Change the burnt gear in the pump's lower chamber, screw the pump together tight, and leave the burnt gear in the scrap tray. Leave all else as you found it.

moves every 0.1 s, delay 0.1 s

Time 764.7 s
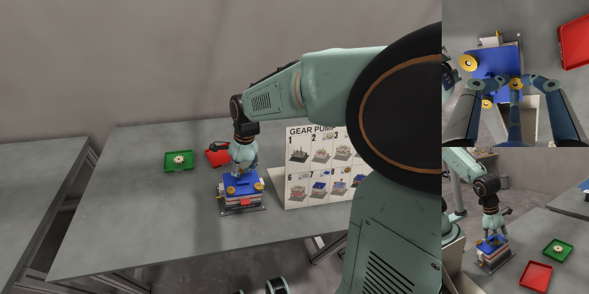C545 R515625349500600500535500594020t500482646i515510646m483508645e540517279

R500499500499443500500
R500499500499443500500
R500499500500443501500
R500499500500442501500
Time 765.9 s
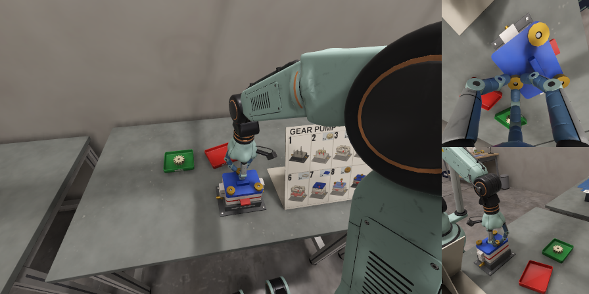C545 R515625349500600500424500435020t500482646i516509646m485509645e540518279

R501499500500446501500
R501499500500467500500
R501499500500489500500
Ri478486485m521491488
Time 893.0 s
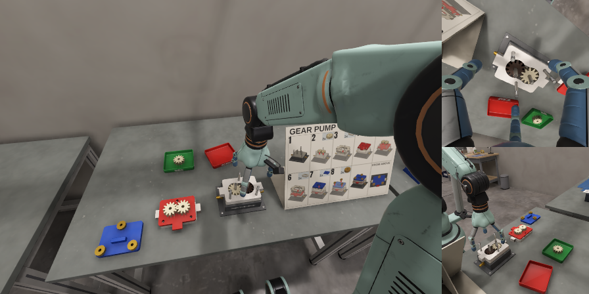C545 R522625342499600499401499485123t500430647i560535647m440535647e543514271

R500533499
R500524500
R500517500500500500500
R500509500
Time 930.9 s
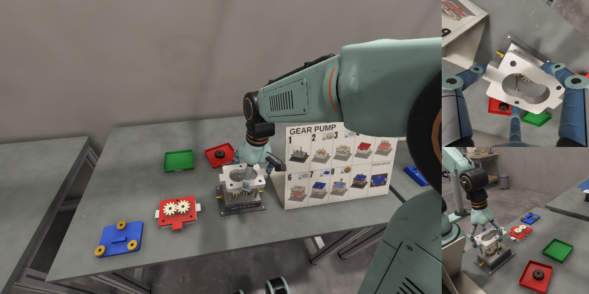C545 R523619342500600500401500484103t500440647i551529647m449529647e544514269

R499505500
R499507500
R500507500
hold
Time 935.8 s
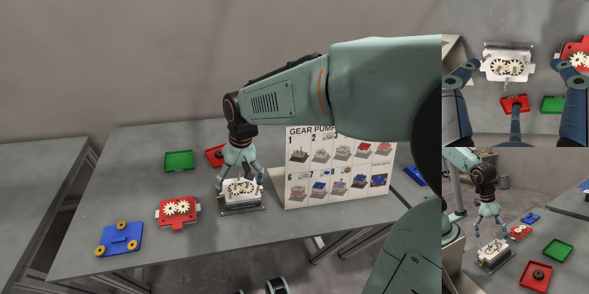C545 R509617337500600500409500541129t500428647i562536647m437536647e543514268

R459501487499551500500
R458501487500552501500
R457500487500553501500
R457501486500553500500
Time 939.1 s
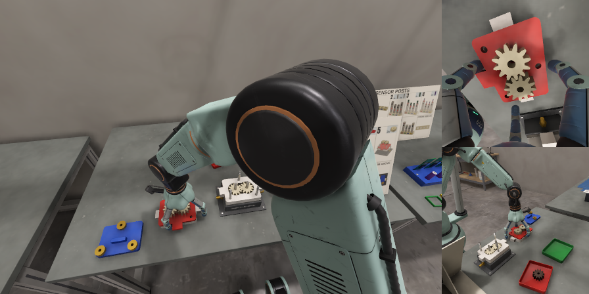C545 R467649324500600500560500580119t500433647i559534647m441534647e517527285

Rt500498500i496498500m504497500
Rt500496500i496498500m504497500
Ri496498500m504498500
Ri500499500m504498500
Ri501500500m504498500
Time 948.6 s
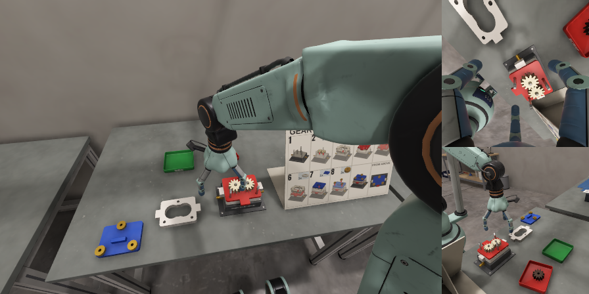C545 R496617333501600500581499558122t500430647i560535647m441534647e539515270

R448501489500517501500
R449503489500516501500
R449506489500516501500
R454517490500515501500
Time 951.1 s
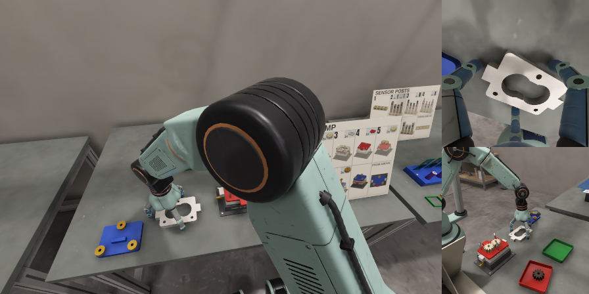C545 R455652324500600500598500518123t500430646i560535647m440535647e510532287

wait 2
Rt500506500i496498500m504497500
hold
Ri496498500m504497500
Rt500502500i496497500m504498500
Ri496497500m504498500
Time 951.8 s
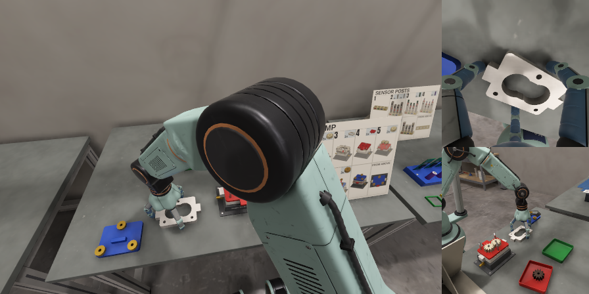C545 R455652324500600500598500518111t500436646i555532647m445532647e510532287

Rt500497500i496497500m504498500
Ri496498500m504498500
Rt500497500i496498500m501500500
Rt500504500i497498500m504498500
Rt500509501i492496501m509495501
Rt500513500i486493500m515492500
Rt500511501i484492500m516491500
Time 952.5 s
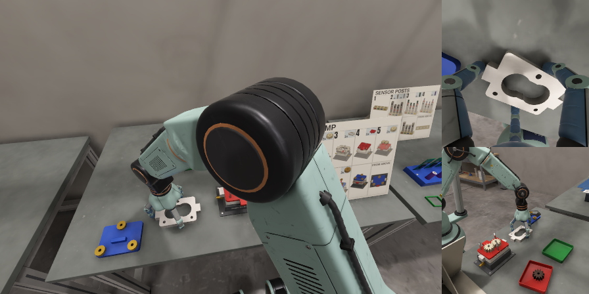C545 R455652324500600500598500518106t500437647i552529647m447530646e510532287

Rm516492500
hold
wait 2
R500492500
R500482500
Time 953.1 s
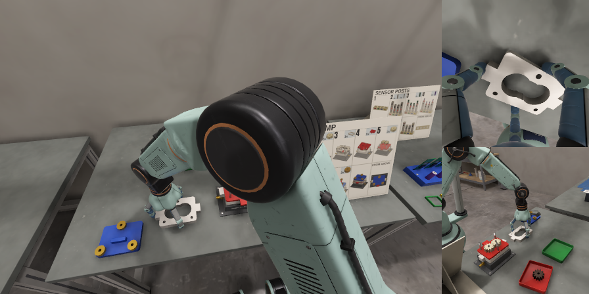C545 R455652324500600500598500518103t500439647i551528647m448529647e510532287

R500468500
R500456500
R504450501
R511451503
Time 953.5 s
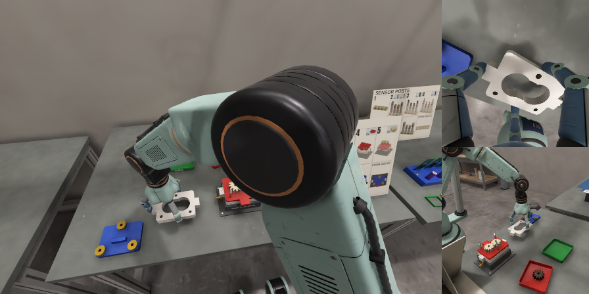C545 R455639324500600500598500518103t500439647i551528647m448529647e515527283

R523459507
R534467510500501499500
R543479512
R549490513
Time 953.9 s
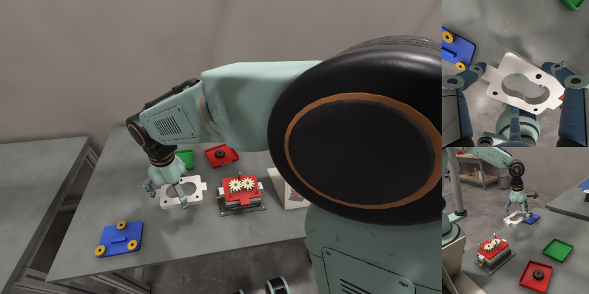C545 R465620327500600501599500517103t500439647i551528647m448529647e526520277

R551497514
R551499514500501500500
R551499514
R550499514i484494500m516493500
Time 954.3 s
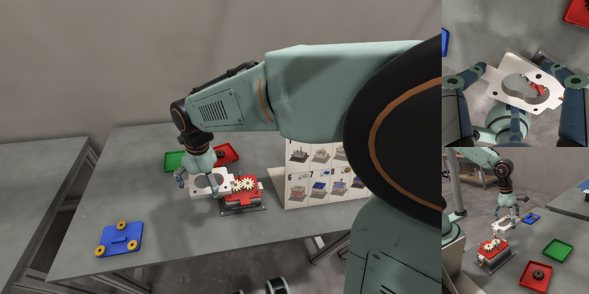C545 R487618333499600500599501516103t500439647i551528647m448529647e536516273

R547500513
R541501511500501499500
R527504507
R514506504
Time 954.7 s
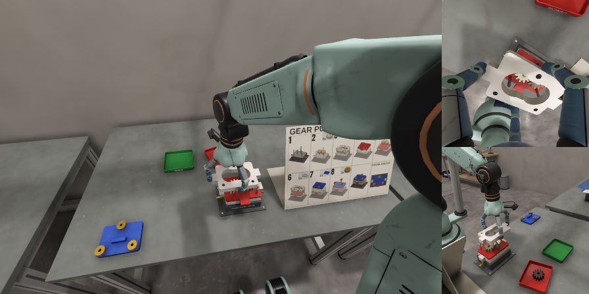C545 R507618339499600500599501515103t500439647i551529647m448529647e542514270

R505505502
hold
R500500500500500499500
hold
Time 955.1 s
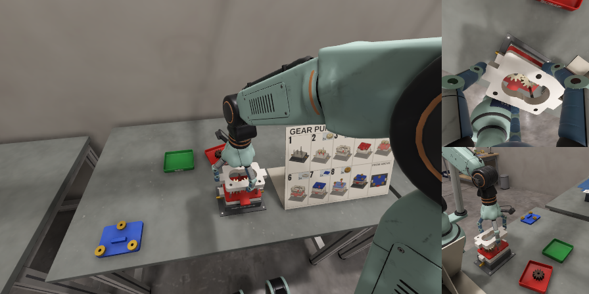C545 R511620340499600500599501515103t500439647i551529647m448529647e542514271

Rt500509500m517494500
R500502500
R500505500
R500507499
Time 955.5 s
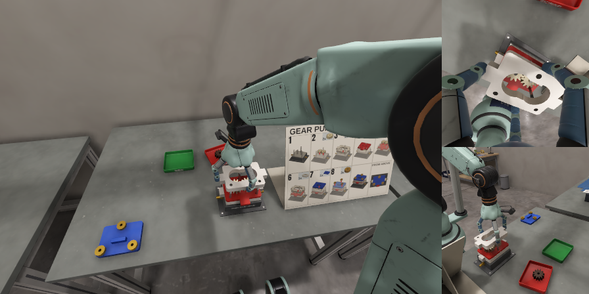C545 R511620340500600500599500515103t500440647i551529647m448530647e542514271

R500506499
R500503500
Ri483494499
R500500500
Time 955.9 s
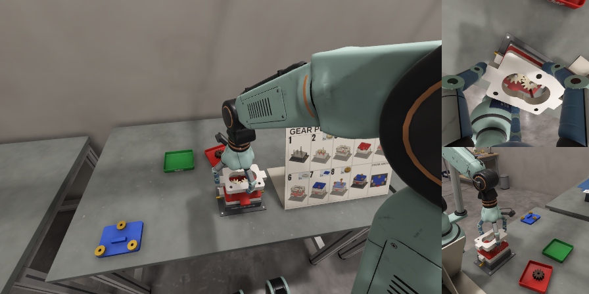C545 R511623340500600500599500515103t500440647i551529647m449530647e541515272

hold
R500500500
R500503500
R500507500
R500508500
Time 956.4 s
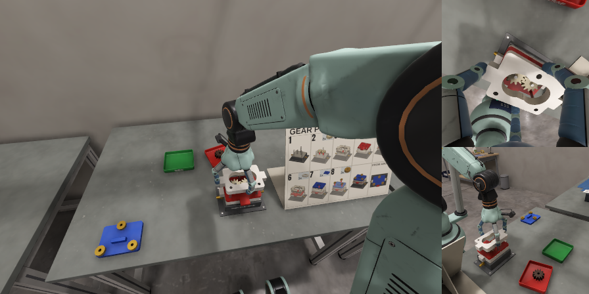C545 R511624340500600500599500515103t500440647i551529647m448530647e541515272

R500507500
hold
hold
hold
R499502499500498500500
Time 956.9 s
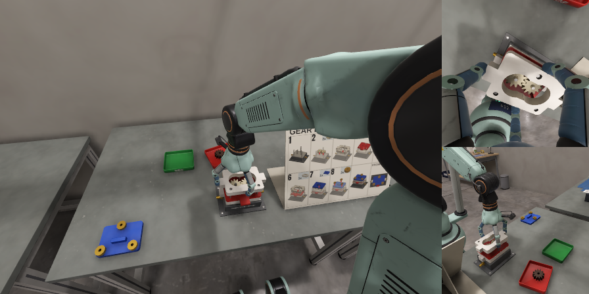C545 R511626340500600500599500515103t500440647i551529647m448530647e541515274

R498502498500497500500
R499501498
R501499498
R502499500500502500500
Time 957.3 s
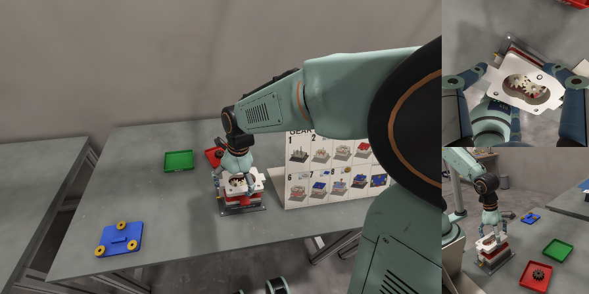C545 R510626339500600500598500518103t500441647i551530647m448530647e540515273

R502500501500504500500
R501499502500503500500
R499499503
R498500502500498499500
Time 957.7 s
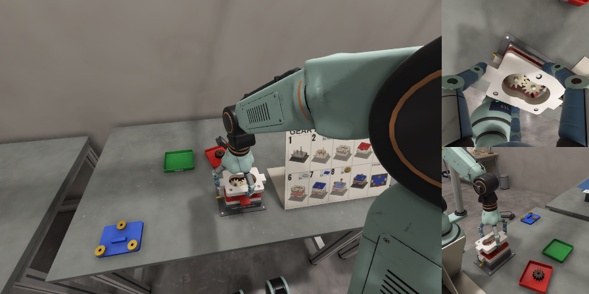C545 R511626340500600500599500514103t500440647i551529647m448530647e541515274

R497500500500496500500
R498500499500497500500
R499499498
R500499499500501500500
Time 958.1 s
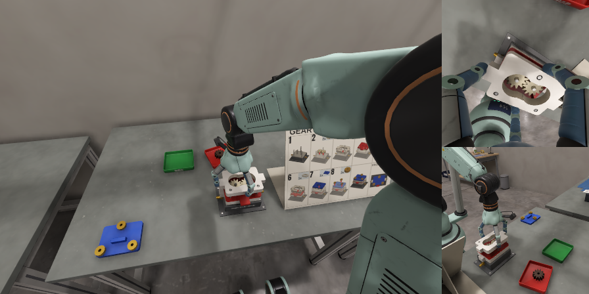C545 R510626340500600500598500517103t500441647i550531647m448530647e540516274

R501499500500502500500t500507500i483492500m519493499
hold
hold
R500504500
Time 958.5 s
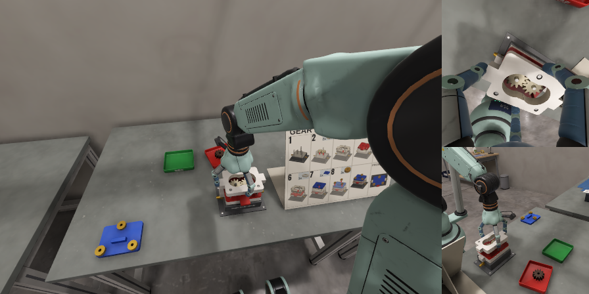C545 R511626340500600500599500516103t500441647i551530647m448530647e540516274

R500508500
R500511500
R500511500
R500510500
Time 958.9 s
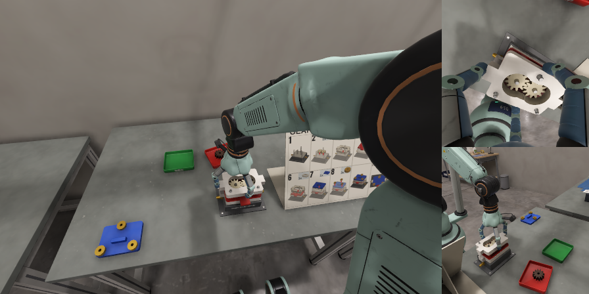C545 R511629340500600500599500516103t500441647i551530647m449531647e540516275

R500508500
hold
R501501500
hold
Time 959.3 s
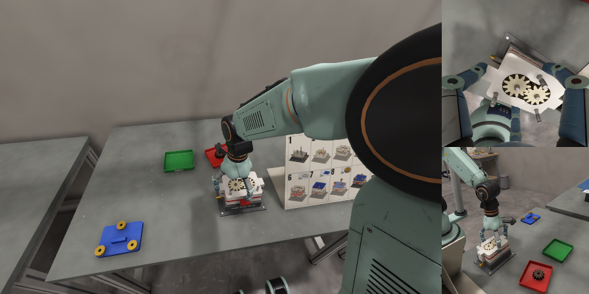C545 R511633340500600500599500516103t500441647i551530647m449531647e539517277

R500500500
Rt500505500i486495500m513495500
Rt500502500i495498500m505498500
Rt500499500i501501500m499501500
Rt500497500i503502500m497502500
Rt500495500i504503500m496502500
Rt500490500i508505500m492505500
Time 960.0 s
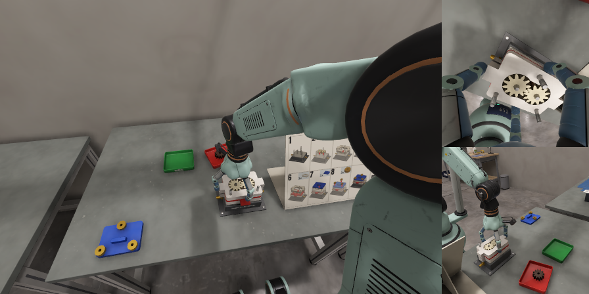C545 R511633340500600500599500516108t500438647i554531647m446532647e539517277

Rt500493500m494503500
Ri504502500
hold
hold
hold
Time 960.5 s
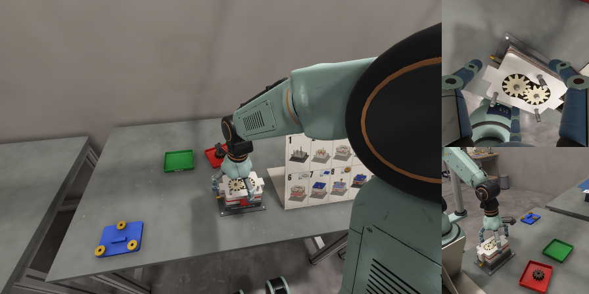C545 R511633340500600500599500516123t500430647i560535647m440535647e539517277

hold
R500492500
R500482500
R500471500
R498465500
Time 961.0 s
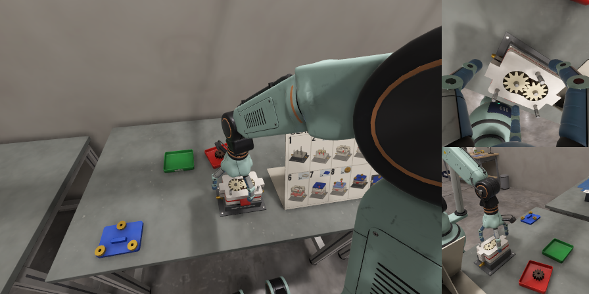C545 R511629340500600500599500516123t500430647i560535647m440535647e540516275

R490473496
R479486492
R465494487
R456499483
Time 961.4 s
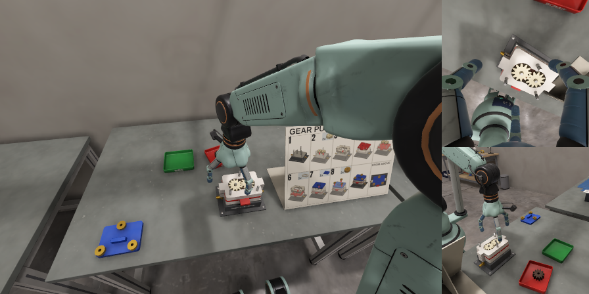C545 R506618338500600500599500516123t500430647i560535647m440535647e541514270

R450501481
R449501481
R448500481
R450500481
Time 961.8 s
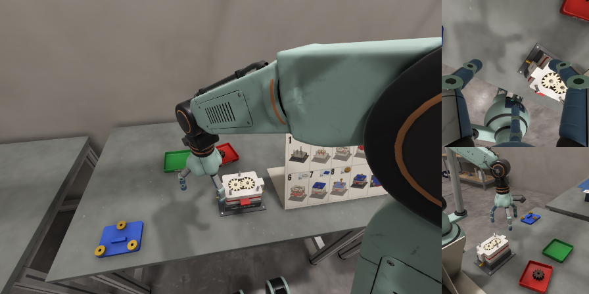C545 R485617330501600500599499516123t500430647i560535647m440535647e536515272

R451501480500499501500
R449501480
R449501481
R449501481
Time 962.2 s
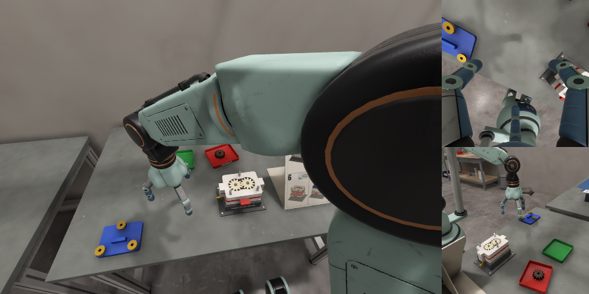C545 R463617321501600501599499516123t500430647i560535647m440535647e527519274

R449500481
R450500481
R449502480
R451506481
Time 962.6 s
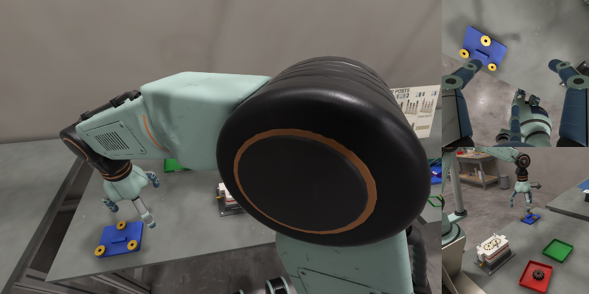C545 R440617312501600501599499517123t500430647i560535647m440535647e513525276

R454516482
R461528485
R475540491
R488545495500499501500
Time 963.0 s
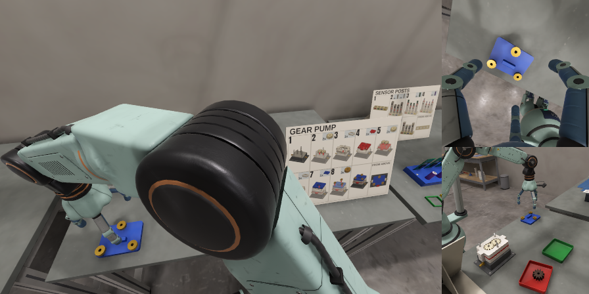C545 R420624304501600500599499516123t500430647i560535647m440535647e498534276

R496537498
R500524500
R501512501
R500504501500500500500
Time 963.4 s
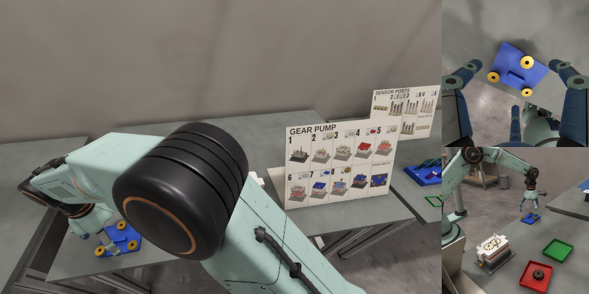C545 R417640302500600500598500517123t500430647i560535647m440535647e491540278

R500500500
hold
hold
hold
R500506500
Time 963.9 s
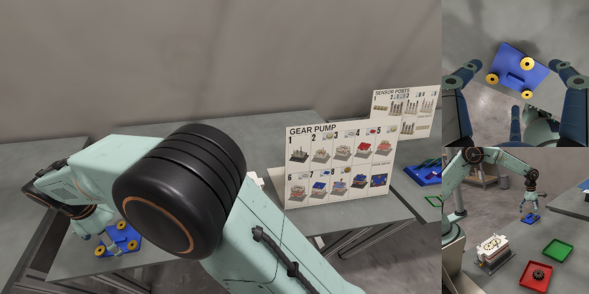C545 R417641302500600500599500517123t500430647i560535647m440535647e491541278

R500513500
R500519500500501500500
R500521499
R500519500
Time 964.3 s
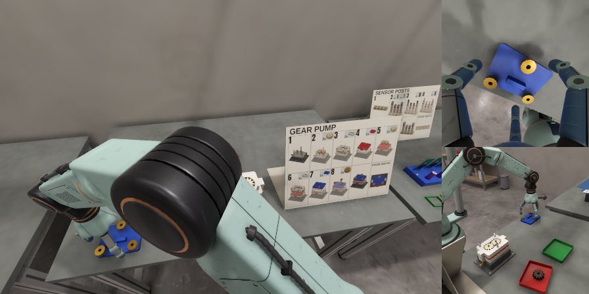C545 R417646302500600500599500517123t500430647i560535647m440535647e490542278

R500515500
R500507500
hold
R500500500
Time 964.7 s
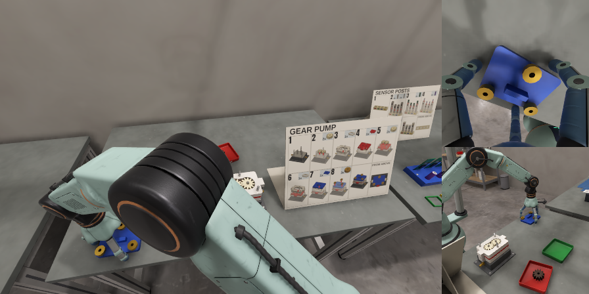C545 R417652302500600500599500516123t500430647i560535647m440535647e488545279

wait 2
Rt500505500i496498500m504498500
hold
Ri496498500m504498500
Rt500502500i496498500m504497500
Ri496498500m504497500
Rt500497500i496498500m504497500
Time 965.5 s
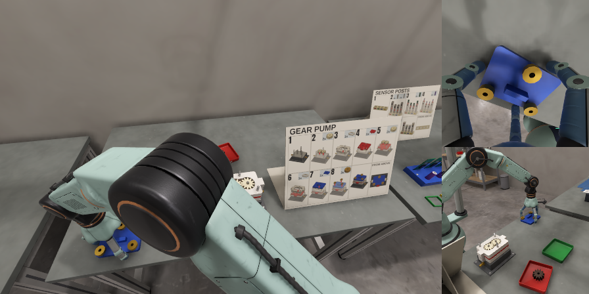C545 R417652302500600500599500516112t500435647i555532647m445532647e488545279

Ri496497500m504498500
Ri496497500m504498500
Rt500503499i498499500m502499500
Rt500508500i494497501m507496501
Rt500512500i488493500m513493500
Rt500512501i484491500m516491500
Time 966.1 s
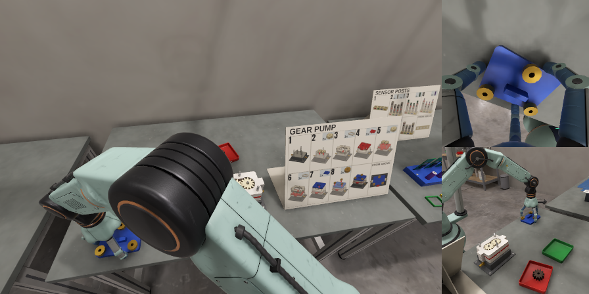C545 R417652302500600500599500516105t500438647i552530647m448529647e488545279

hold
Rm516493500
Rt500508500
Ri484494500
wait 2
R500492500
R500482500
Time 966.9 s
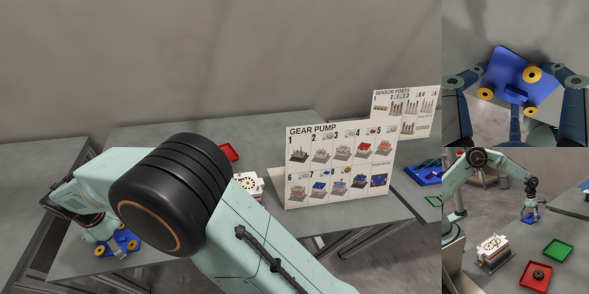C545 R417652302500600500599500516102t500440647i552528647m449528647e488545279

R500467500
R501454500
R505448502
R511450504
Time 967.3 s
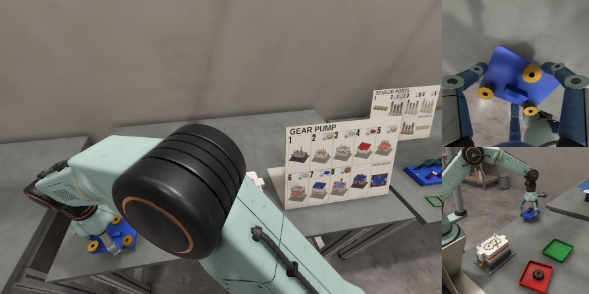C545 R417639302500600500599500516102t500440647i551529647m449528647e492540277

R523457509
R534467513
R543479516
R547490518
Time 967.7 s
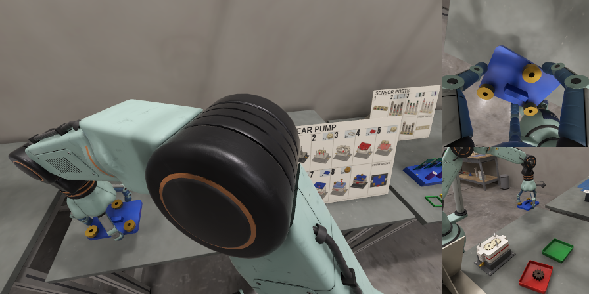C545 R427620306500600500599500516102t500440647i551529647m449528647e504530276

R550496519m517494499
R549499519
R549499518
R549499518500501499500
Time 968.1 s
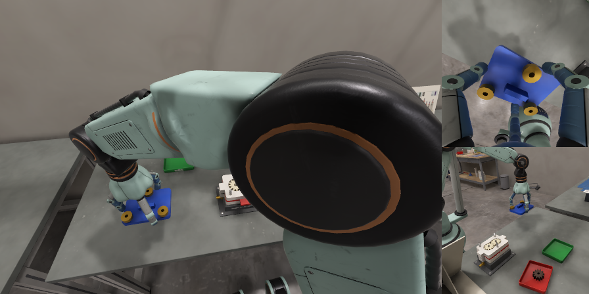C545 R448618314499600500599501516102t500440647i552529647m449528647e518522276

R550499519
R549499518i483495499
R550499518
R549499519
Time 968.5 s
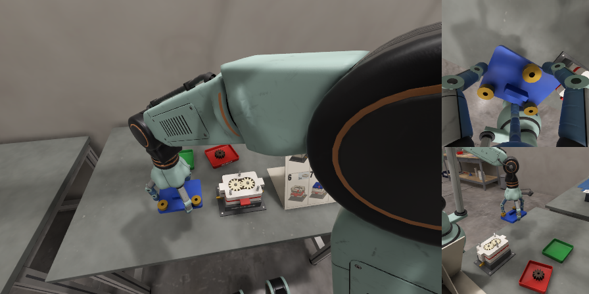C545 R470618323499600500599501516102t500440647i552529647m449529647e530517273

R549499519
R549499519
R549499518
R548499518
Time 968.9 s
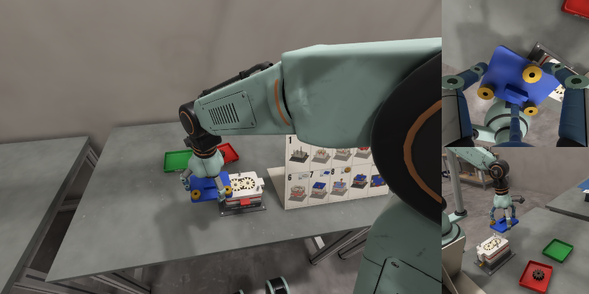C545 R491618331499600500599500516102t500440647i551529647m449529647e539515270

R545499518
R540500516500501499500m517495500
R527503510
R513506505
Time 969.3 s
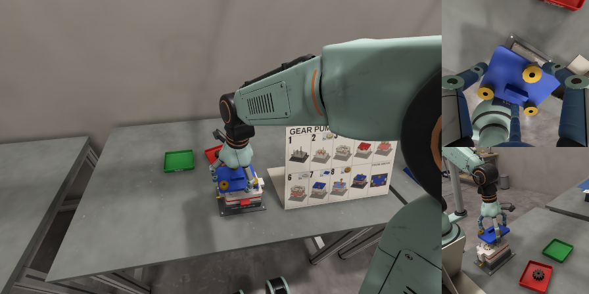C545 R511618339500600500599500515102t500440647i551529647m449529647e542514269

R505505502
hold
hold
hold
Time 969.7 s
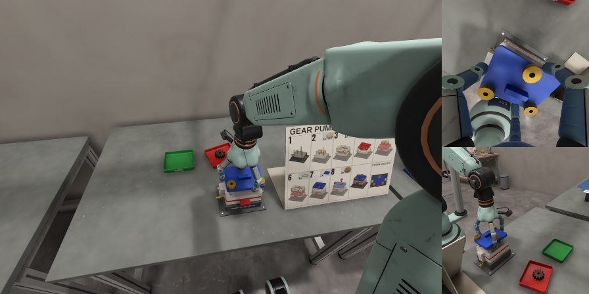C545 R515620340500600500599500515102t500441647i551529647m449529647e543514270

R499501500499499499500
R498504500499499498500
R498506501
R499506500
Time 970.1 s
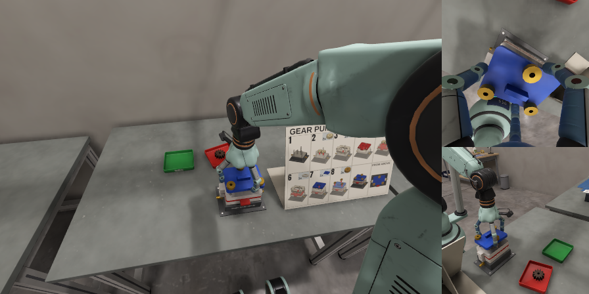C545 R514622340502600499599498516102t500441647i551529647m449529647e542515271

R500504499499500500500
Rt500506500i483495500m518494499
hold
hold
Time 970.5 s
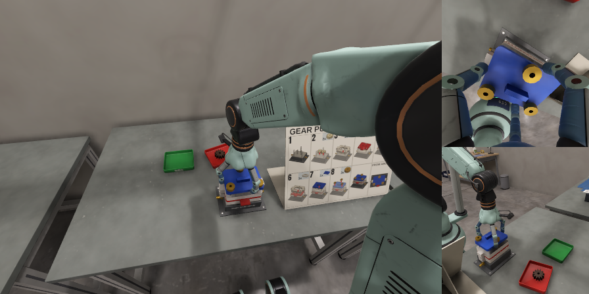C545 R514623340502600498599498516103t500441647i551530647m449529647e541515273

R501501500
R501504500
R500505500
R500505500
hold
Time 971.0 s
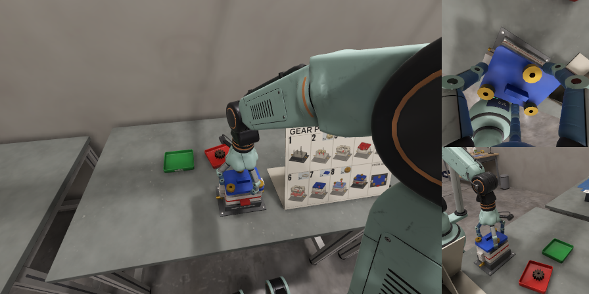C545 R515625340502600498599498516103t500441647i551530647m449529647e541515274

Ri482494499
hold
Rm518495499
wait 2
R499499500i483495500
R498498499
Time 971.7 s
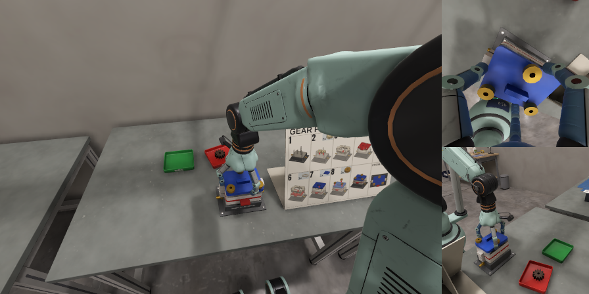C545 R515626340502600498599498516102t500441647i551530647m449529647e541516274

R500498499
R502498499i481494499
R502498501
R501498502i482495499
